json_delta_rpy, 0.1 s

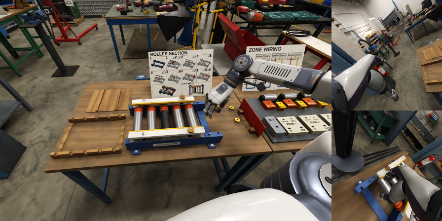R 411 -431 181, 0 0 -100, -4 100 0, 39, tips 15 20 124, 24 74 125, 6 74 125, -10 41 66, -21 39 60. L 441 395 484, 42 0 -91, -91 0 -42, 96, tips 15 12 123, 21 -106 124, 4 -106 125, -13 -107 122, -28 -104 102. Base. Camera 121 -37 655, 61 -31 -72, -45 -89 0

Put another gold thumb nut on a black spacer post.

{"right": {"position": {"x": -0.1, "y": -10.9, "z": 0.8}, "rotation": {"roll": -0.2, "pitch": -0.4, "yaw": -3.8}}}
